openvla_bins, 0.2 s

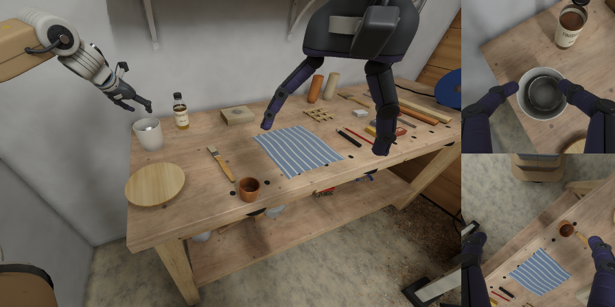R 122 -29 256, 0 77 64, -91 -26 31, 126, tips 0 -74 146, 0 74 147. L -319 -156 655, 10 26 96, 99 10 -13, 49, tips 0 33 146, 0 -33 147. Camera 460, 0 -77 -64

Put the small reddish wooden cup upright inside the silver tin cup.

128 128 128 128 128 128 255 128 128 128 128 128 128 128 128 128 128 128 128 102 128 128 128 128 128 128
